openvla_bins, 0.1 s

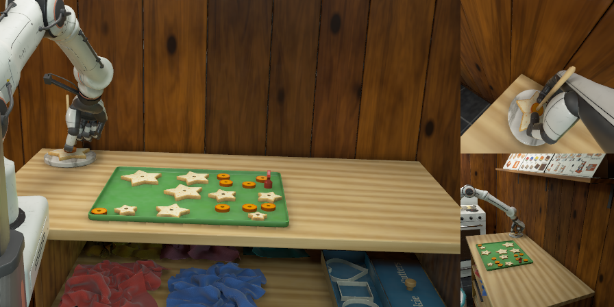R -473 -8 1823, -28 95 16, -11 -20 97, 15, tips 25 40 155, 25 89 156, 9 64 91, -15 60 82, -31 59 74. Base. Camera 573, 3 -96 -29

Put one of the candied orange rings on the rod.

128 128 128 128 128 128 25 128 126 129 128 128 128 128 128 128 128 128 127 128 128 128 128 128 128
